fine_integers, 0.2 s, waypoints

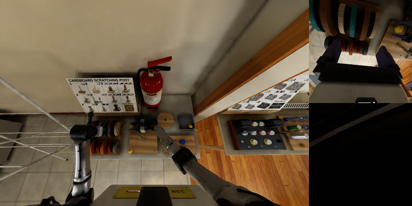R 334 176 43, -8 99 -15, -98 -5 18, 42. L 288 347 189, 14 1 -99, 1 -100 0, 94. Base. Head 0 69. Camera 216 0 873, 36 0 -93, 0 -100 0
33373,17638,4327,-12878,14216,13132,4199,28755,34729,18949,-31280,-217,-2191,9400,0,0,0,14,12014

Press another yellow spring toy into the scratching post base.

33478,16992,4871,-12879,14212,13132,4199,28727,34704,18920,-31282,-217,-2188,9400,0,3,2,16,12014
